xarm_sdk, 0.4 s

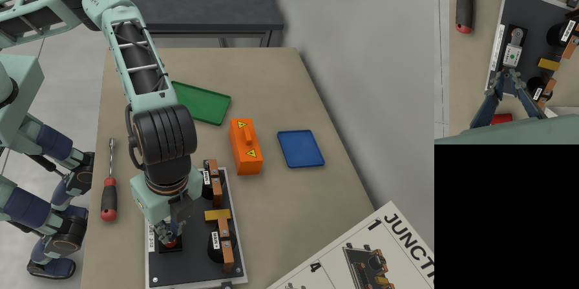R 519 -348 77, 0 0 -100, 79 62 0, 16. Camera 555 -621 674, 7 63 -77, 100 0 9
arm.set_servo_cartesian([519.0, -347.6, 76.6, 179.8, 0.0, 128.2])
arm.set_gripper_position(101)

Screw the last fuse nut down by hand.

arm.set_servo_cartesian([519.2, -348.4, 84.9, 179.8, 0.1, 147.2])
